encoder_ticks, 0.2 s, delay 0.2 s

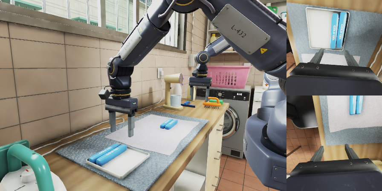R joints 36 25 36 112 -44 55 -64, 410 -274 125, 0 0 -100, 100 0 0, 70. L joints 9 47 11 81 -34 57 -73, 555 235 76, 0 0 -100, 100 -3 0, 70. Torso joints 525. Base. Camera 187 697 305, 51 -84 -17, -86 -52 1
2457,2332,2461,3323,1552,2676,1319,70,2155,2584,2176,2968,1661,2696,1214,70,525,0,0,2048

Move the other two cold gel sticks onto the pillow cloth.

2457,2333,2461,3323,1552,2676,1319,70,2224,2580,2176,2925,1670,2712,1124,70,525,0,0,2048
